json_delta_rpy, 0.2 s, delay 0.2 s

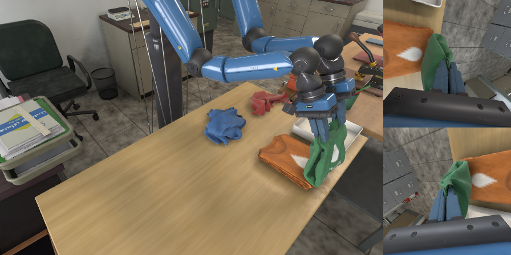R 708 -59 212, 53 5 -85, -85 4 -53, 7. L 711 51 214, 53 -6 -85, 85 3 53, 7. Base. Camera 794 -645 650, -55 50 -66, 67 74 0

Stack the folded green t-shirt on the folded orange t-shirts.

{"right": {"position": {"x": -19.1, "y": 0.4, "z": -13.8}, "rotation": {"roll": -0.2, "pitch": 1.1, "yaw": -0.1}, "grip": 0.06}, "left": {"position": {"x": -19.6, "y": -0.6, "z": -13.7}, "rotation": {"roll": 0.1, "pitch": 1.1, "yaw": -0.1}, "grip": 0.04}}
